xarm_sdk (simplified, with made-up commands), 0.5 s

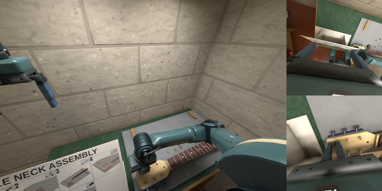R 297 -102 75, 0 1 -100, -1 -100 -1, 14. L 414 184 448, 0 0 -100, 0 -100 0, 110. Base. Head -22 32. Camera 112 -33 610, 79 -32 -53, -37 -93 0
right.set_servo_cartesian([296.6, -102.3, 74.6, -179.2, 0.0, -0.7])
right.set_gripper_position(111)
left.set_servo_cartesian([413.9, 184.0, 448.1, -180.0, 0.0, 0.0])
left.set_gripper_position(850)
base.move(0.0, 0.0, 0.0)
head.move(-22.0, 32.1)

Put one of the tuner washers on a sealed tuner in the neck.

right.set_servo_cartesian([297.1, -102.1, 62.2, -179.2, 0.0, -0.7])
right.set_gripper_position(89)
left.set_servo_cartesian([413.9, 183.8, 448.4, -180.0, 0.0, 0.0])
base.move(0.0, 0.1, 0.0)
